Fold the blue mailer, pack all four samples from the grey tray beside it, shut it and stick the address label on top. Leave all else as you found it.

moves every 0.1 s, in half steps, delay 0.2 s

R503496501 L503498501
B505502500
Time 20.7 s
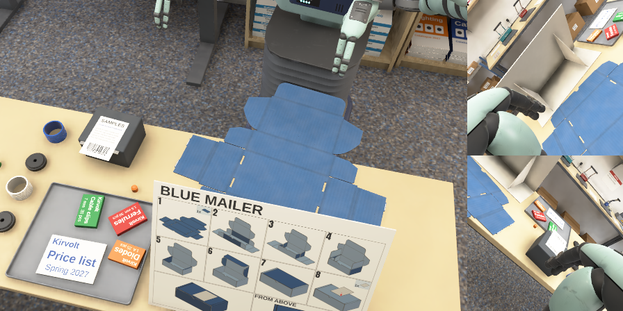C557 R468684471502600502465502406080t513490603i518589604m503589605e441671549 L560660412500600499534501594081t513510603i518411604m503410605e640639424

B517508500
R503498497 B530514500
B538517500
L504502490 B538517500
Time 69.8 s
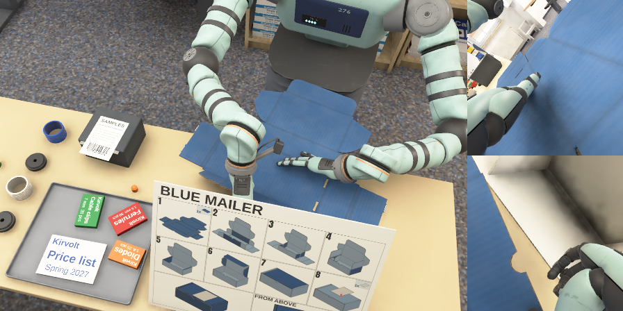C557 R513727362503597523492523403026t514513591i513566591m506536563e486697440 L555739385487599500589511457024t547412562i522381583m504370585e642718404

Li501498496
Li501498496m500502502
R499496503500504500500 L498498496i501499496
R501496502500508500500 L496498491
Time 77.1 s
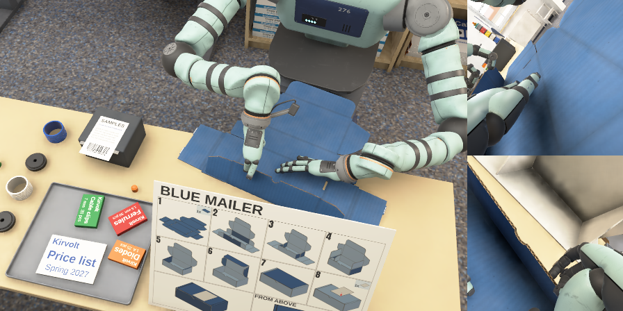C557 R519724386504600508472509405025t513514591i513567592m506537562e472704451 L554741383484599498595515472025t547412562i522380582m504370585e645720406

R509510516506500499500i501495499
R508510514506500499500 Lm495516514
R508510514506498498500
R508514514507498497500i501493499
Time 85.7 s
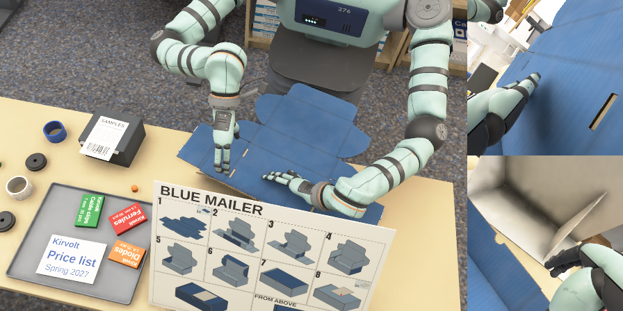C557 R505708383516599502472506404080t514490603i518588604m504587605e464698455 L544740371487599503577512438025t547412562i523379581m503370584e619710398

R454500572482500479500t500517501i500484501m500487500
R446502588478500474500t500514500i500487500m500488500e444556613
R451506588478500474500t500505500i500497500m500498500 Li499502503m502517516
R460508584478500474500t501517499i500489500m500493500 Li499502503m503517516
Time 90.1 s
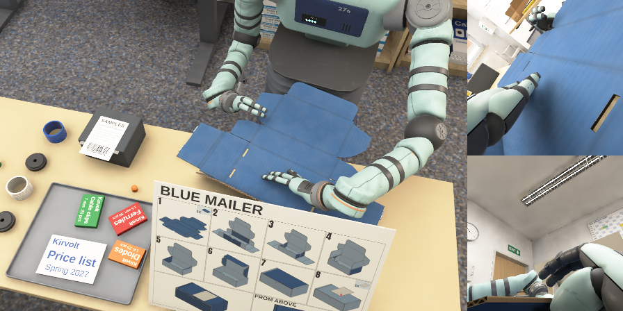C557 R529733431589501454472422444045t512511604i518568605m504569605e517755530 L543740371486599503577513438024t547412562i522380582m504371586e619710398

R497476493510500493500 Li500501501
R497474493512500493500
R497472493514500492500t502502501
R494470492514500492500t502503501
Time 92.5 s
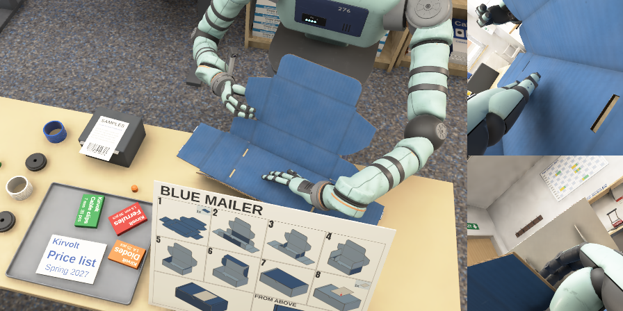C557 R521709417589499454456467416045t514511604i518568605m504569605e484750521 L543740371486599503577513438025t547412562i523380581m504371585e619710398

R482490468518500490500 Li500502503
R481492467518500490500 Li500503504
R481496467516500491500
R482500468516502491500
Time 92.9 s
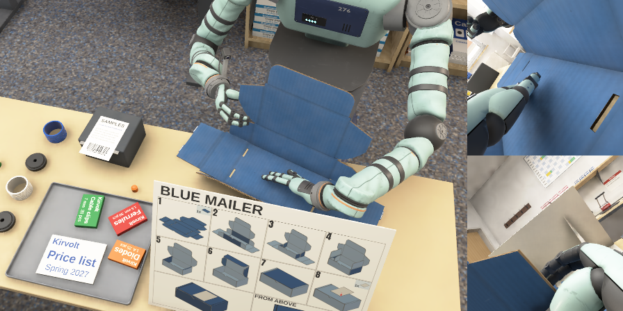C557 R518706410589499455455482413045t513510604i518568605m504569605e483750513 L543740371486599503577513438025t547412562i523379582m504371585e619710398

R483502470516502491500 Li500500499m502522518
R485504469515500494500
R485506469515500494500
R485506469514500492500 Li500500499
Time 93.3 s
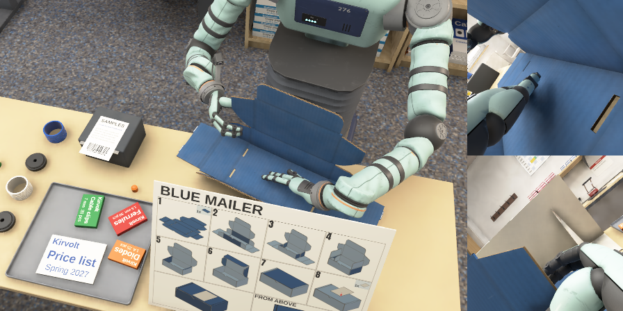C557 R514706403589498454454495411045t513510604i518568605m504569605e480748506 L543740371486599503577513438024t547412562i522380582m504371586e619710398

R484508472514502492500 Li500500499
R485510476513502495500t500504500 Li500500498
R489512479511500495500 Li500500498
R490510481511500495500t499504500 Li500500498
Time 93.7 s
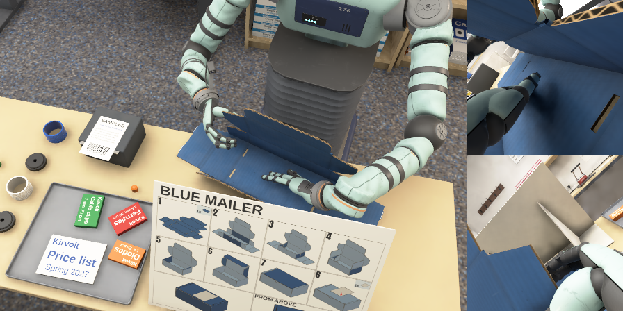C557 R511707398589498454454506411045t513510604i518568605m504569605e478746500 L543740371486599503577513438024t547412562i522380582m504371586e619710398

R490512482511500495500 Li500500497m502522517
R492514486509500496500
R494508492506502498500t498506500 Li500501499
Li500501500
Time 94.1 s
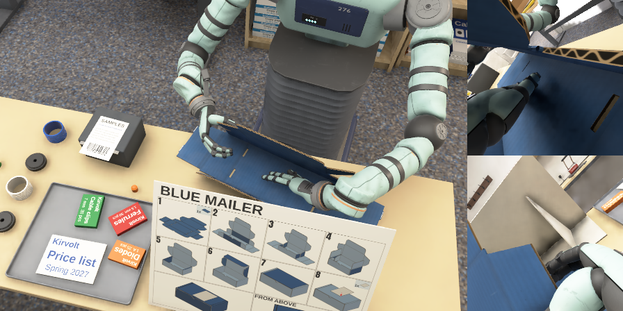C557 R508710393589498454455516412047t514509605i518568605m504569605e476745497 L543740371486599503577513438025t547412562i522379581m504371585e619710398

R499500498500500500500t497506500 Li500500502
Rt496507499
hold
R503500501
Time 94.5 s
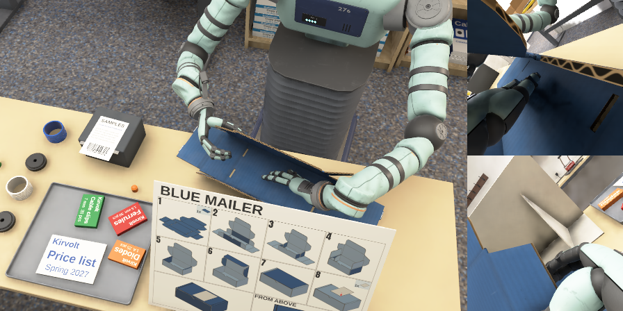C557 R508711392589498454455518413046t514509605i518568605m504569605e475744497 L543740371486599503577513438025t547412562i522379580m503371585e619710398

R509490511492500506500t496506499 Lm503523518
R516480523484500509500e516514513
R520476533481500510500t497503500
R521478539479500511500t498501500
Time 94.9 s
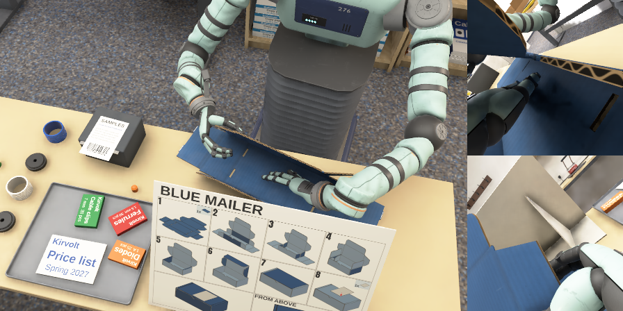C557 R508710393589498454455515412042t513513604i518568605m504569605e476745497 L543740371486599503577513438025t547412562i522379581m504371585e619710398

R523482544477500512500t499500500
R525488548475500513500t500499500
R526496550475500513500t501498500 Lm502523518
R527500549473498514500
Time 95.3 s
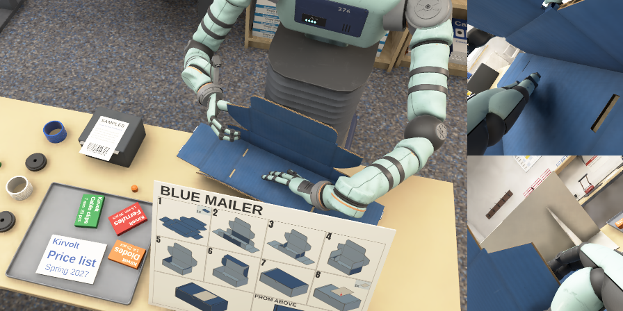C557 R514706403589499454454495412041t510514604i518568605m504569605e480748504 L543740371486599503577513438025t547412562i522379581m504371585e619710398

R527504549473498514500t501498500e511504552
R527510549473500514500
R528516547475498513500t501499500
R524520542477498512500t501499500 Lm503523519
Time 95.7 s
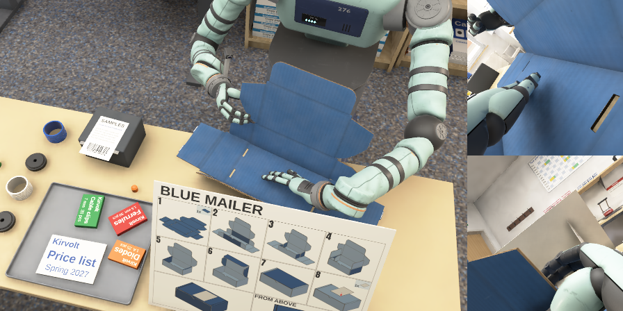C557 R519707414589499454455473415044t512512604i518568605m504569605e483750515 L543740371486599503577513438025t547412562i522379581m504371585e619710398

R519522533481500510500
R518524527482500510500
R516518522486498508500
R510512518492498506500 Lm502522518
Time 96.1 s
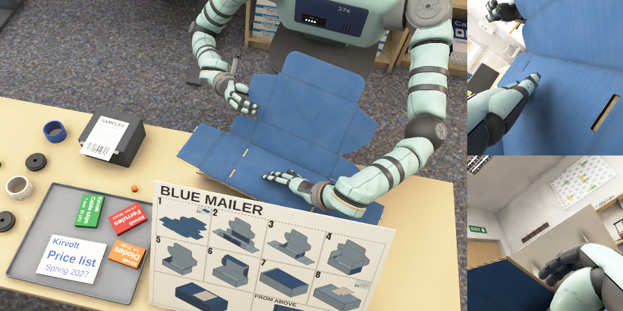C557 R524713422589500454458456421045t512511604i518568605m504569605e482748527 L543740371486599503577513438025t547412562i522379581m504371585e619710398

R496510517498500501500
R482508519505500496500 Li501501501
R466506523507498495500
R453502527509500496500
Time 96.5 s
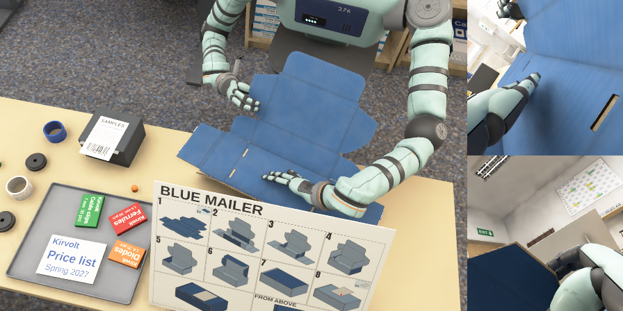C557 R525716426589499454459451423045t513511604i518568605m504569605e492751532 L543740371486599503577513438025t547412562i522379581m504371585e619710398

R438500528509500496500 Li500501501
R429498528507500495500
R451498518
R483498507502500499500 Lm502522517
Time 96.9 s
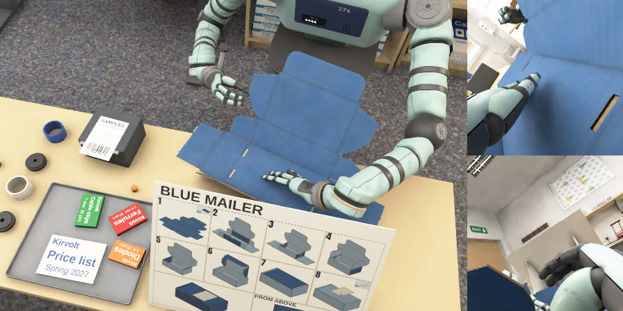C557 R513717433589500454458457420045t513511604i518568605m504569605e488747539 L543740371486599503577513438025t547412562i523380581m504371585e619710398

hold
Lm502523517
hold
Lm502523518
R501500497 Lm502524518
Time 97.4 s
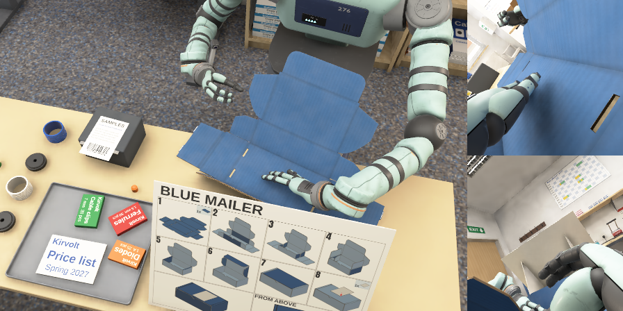C557 R509716434589500454458459419045t513511604i518568605m504569605e487745542 L543740371486599503577513438024t547412562i523380581m504371585e619710398

R503500497
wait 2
Lm502524519
hold
R497502499505500502500t500505500i500495500m500495500 Li500501502
R492510501513502505500 Lm502523518
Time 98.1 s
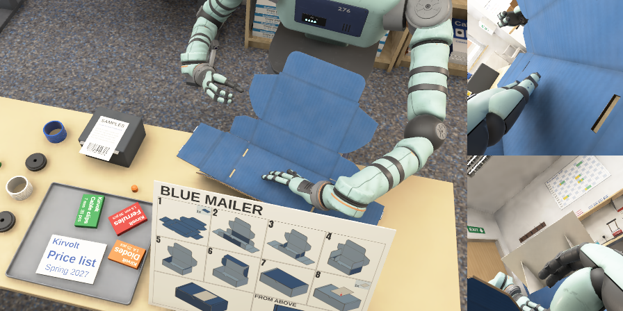C557 R509717434589500454458459419045t513511604i518568605m504569605e487745541 L543740371486599503577513438024t547412562i523380581m504371586e619710398

R488514503519504509500t500505500i500495500m500495500 Li500501501
R487516501520504511500t500504500i500495500m500495500 Li499502503
R488516498522504510500t500504500i500495500m500495500
R492514497523506512500t500504500i500495500m500495500 Li500501501
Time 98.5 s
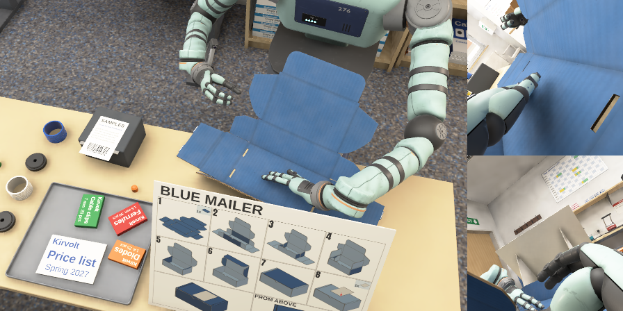C557 R508718434588505453458463417037t513515604i518564605m504564605e481741544 L543740371486599503577513438025t547412562i523379582m504371585e619710398

R494514496523506512500t500504500i500495500m500495500 Li500502502
R497512499522504510500t500504500i500495500m500495500e421412488
R501512497522502510500t500504500i500495500m500495500 Li500500499
R499512494522504510500t500504500i500495500m500495500 Li500500499
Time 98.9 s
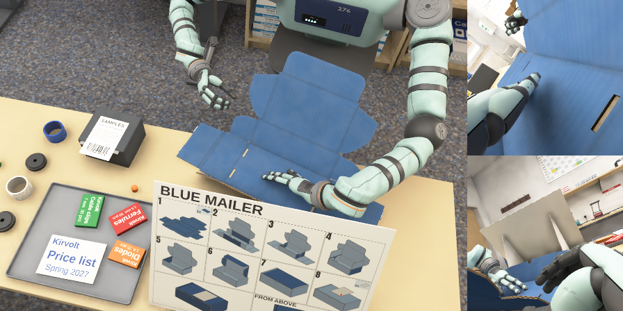C557 R505723434585521452458474413026t513519604i518558605m504558605e463724545 L543740371486599503577513438024t547412562i522380582m504371586e619710398

R498512490522506510500t500504500i500495500m500495500 Li500500501
R501514491522506510500t500504500i500495500m500495500 Li500500501
R505514491522504510500t500504500i500496500m500495500
R505514491523504512500t500504500i500497500 Li500501501
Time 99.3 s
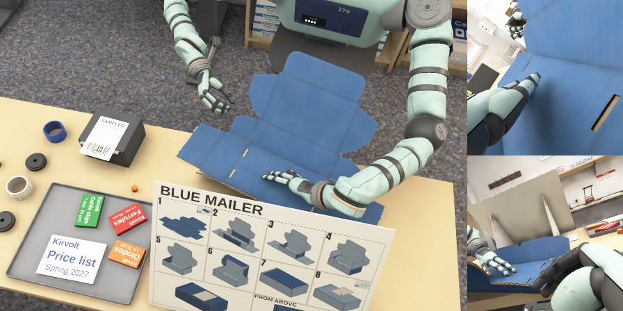C557 R505727433582536455457486411014t513524604i518551605m504551605e461724543 L543740371486599503577513438025t547412562i522379581m504371586e619710398

R506514489523504512500t500505500 Li500503503
R508514488522504510500t500503500 Li500502502m502523519
R507510491517504508500t500506498i500495498m500498499 Li500501500
R505504496509502505500t500501500i500500499m499500500
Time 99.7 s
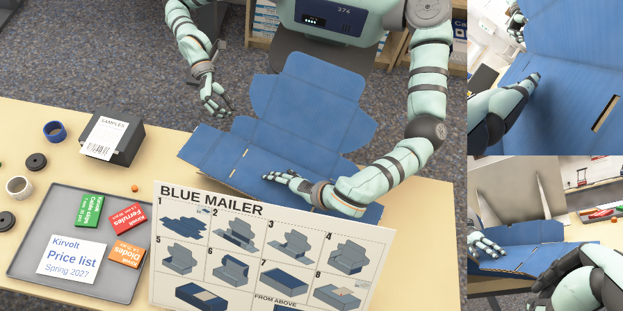C557 R506731431577550459455497411005t513529604i518547606m504547605e461727537 L543740371486599503577513438025t547412562i522380582m504371586e619710398

Rt500501500i500501500m500501500 Lm502522518
Li500500501m502523518
Li500499500
R508498494 Li500501502
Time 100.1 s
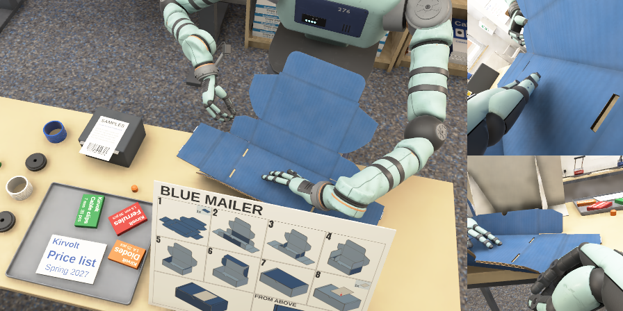C557 R507732430574556462453503412001t513532604i518545605m503546605e460728533 L543740371486599503577513438025t547412562i522380581m504371586e619710398

R524498485 Li500501501m502522518
R531496480 Li500500499
R525494483
R515494485 Li500501500
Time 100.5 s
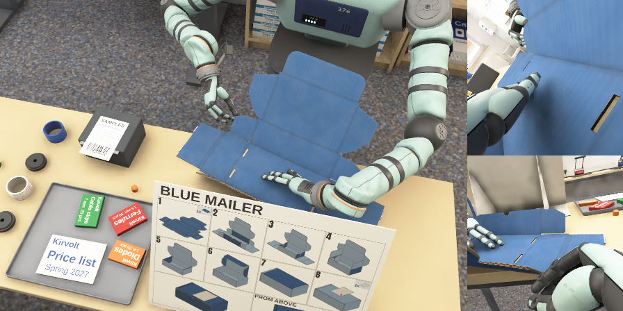C557 R509732429574556462453502412002t513532604i518546605m504547605e460730531 L543740371486599503577513438025t547412562i522379581m504371586e619710398

R502492484 Li500501501m502522518
R492488482
R490484481 Li500499499
R490482482 Li500499500
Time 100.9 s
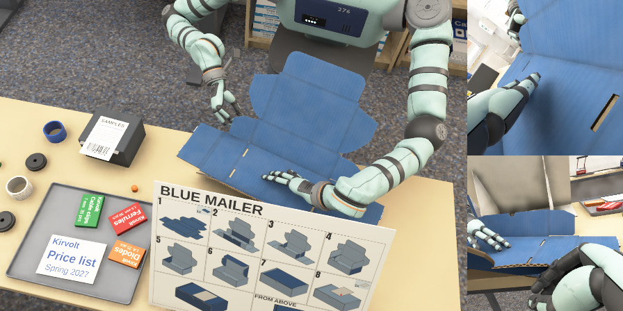C557 R512731425574556462453502412001t513532604i518546605m504547605e461733525 L543740371486599503577513438025t547412562i522379580m504371585e619710398

R490482482i500501501 Li500500501m502522517
R490484482
R492484482 Li500501501
R496482480i500501500 Lm502522518
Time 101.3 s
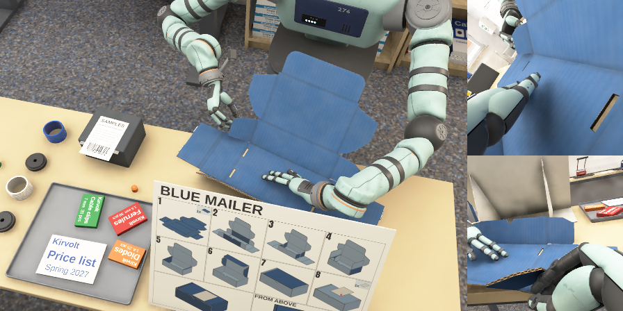C557 R510728421574556462453502412001t513532604i518546605m504547605e458730520 L543740371486599503577513438026t547412562i523378580m504371585e619710398

R498484481
R502486480
R504486479i500502500 Lm502523518
R507484480 Li500501501
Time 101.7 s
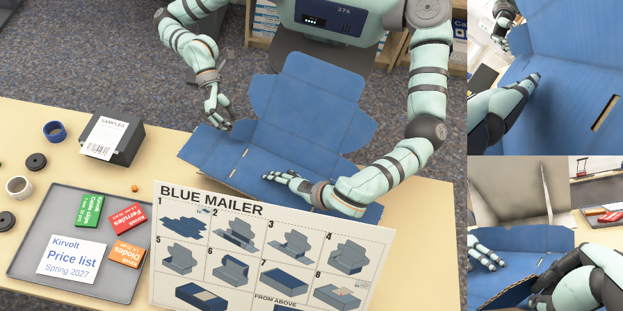C557 R508725417574556462453503412001t513532604i518546605m504547605e456729515 L543740371486599503577513438025t547412562i523379580m504371585e619710398

R509484481
R515484483i501502501 Li500501501
R518486486 Li500501501
R519488490
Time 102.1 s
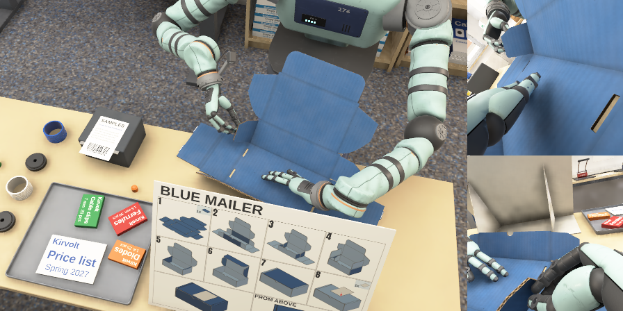C557 R510722412574556462453503412002t513532604i517546605m504547605e456728508 L543740371486599503577513438025t547412562i522379581m504371585e619710398

R522490491 Li500501501m502523518
R525494492
R525496492
R525498494i500499500
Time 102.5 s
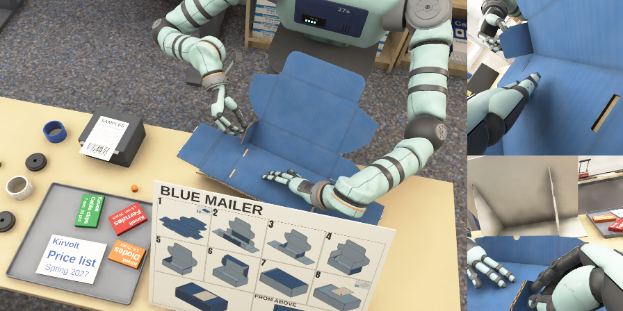C557 R514720410574556462453502412002t513532604i518548606m504547605e457729502 L543740371486599503577513438025t547412562i522379581m504371585e619710398

R524498494 Li500501502
R524500496
R523502499
R520502500 Li500503503m502523519
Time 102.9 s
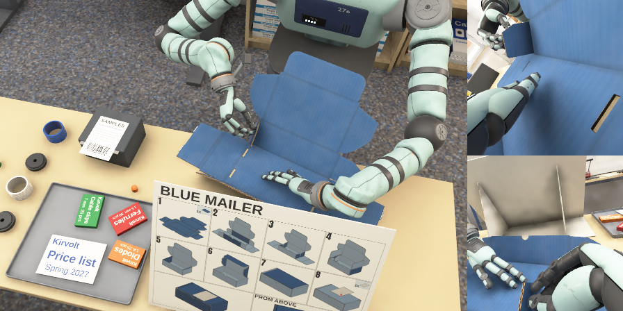C557 R519719408574556462453502412002t512532604i518547606m504547605e459731498 L543740371486599503577513438025t547412562i522379581m504371585e619710398

Rt500499501 Li500504504
Li500503502
Li500501500
Lm502522518
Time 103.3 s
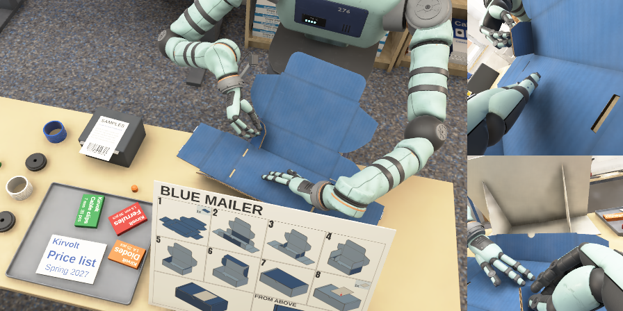C557 R523720408574556462453502412002t512533604i518547606m504547605e461732496 L543740371486599503577513438024t547412562i522380582m504371586e619710398

R502500499
R507502497t501500500 Li501500500m502521518
R513504495 Lm502523518
R516506496
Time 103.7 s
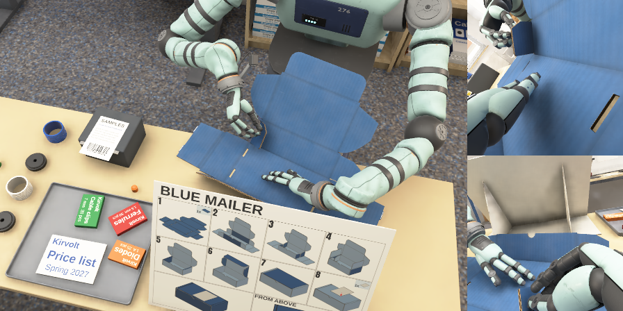C557 R523720408574556462453502412002t512532605i518547606m504547605e461732496 L543740371486599503577513438025t547412562i522380581m504371585e619710398

R514506496
R510504498t500499500 Li500500501m502522517
hold
Li499502502m502523518
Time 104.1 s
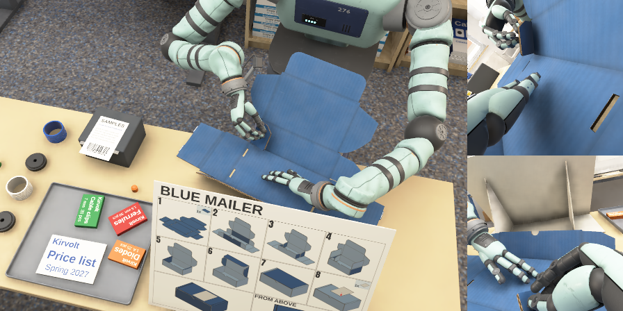C557 R525722407574556462453502412002t513532605i518547606m504547605e463734494 L543740371486599503577513438025t547412562i523380581m504371585e619710398

R500498500 Li499502502
R497498499
R483492496
R465486495
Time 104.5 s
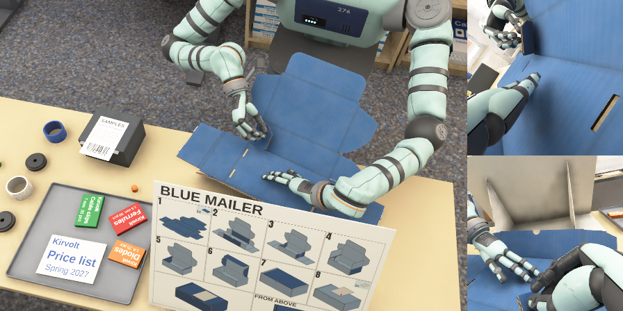C557 R526722407574556462453502412002t513532605i518547606m504547605e464734494 L543740371486599503577513438025t547412562i522380581m504371585e619710398

R461486499
R461492506
R461502516
R462510523e491494550
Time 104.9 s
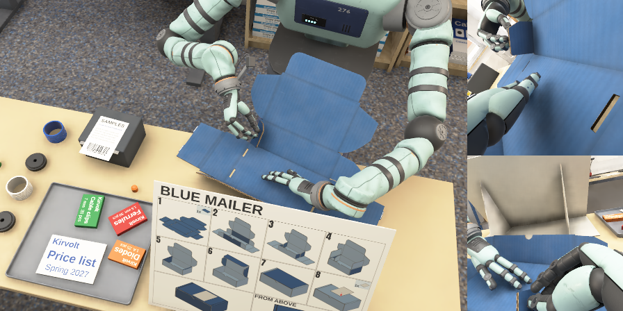C557 R520720407574556462453502412002t513532605i518547606m504547605e460731496 L543740371486599503577513438025t547412562i522380581m504371585e619710398

R463516531
R465518535
R463512525
R460506508
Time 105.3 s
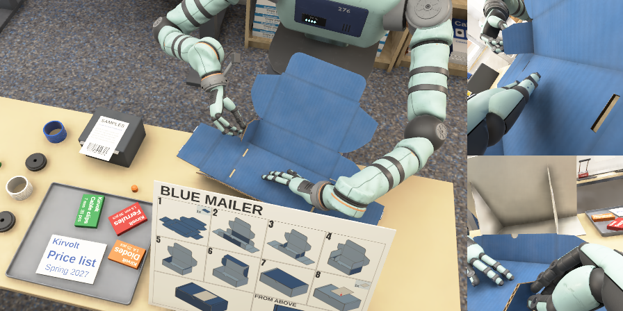C557 R511722412574556462453502412002t513532605i518547606m504547605e457729507 L543740371486599503577513438025t547412562i522380581m504371585e619710398

R454502485
R447502466
R440502450
R437500438e490488456
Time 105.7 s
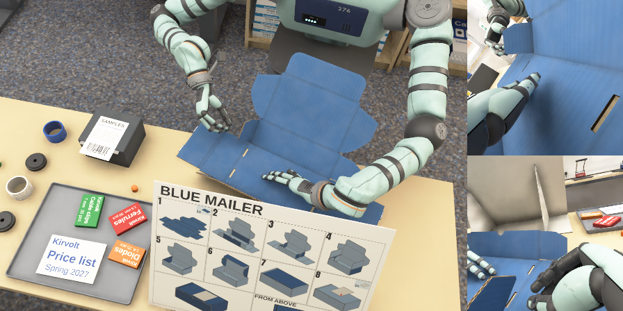C557 R502724414574556462453502412002t513532605i518547606m504547605e454725514 L543740371486599503577513438025t547412562i522380581m503371585e619710398

R443498433 Li500501502m503523519
R451494432
R463496438
R474502444 Li500503503
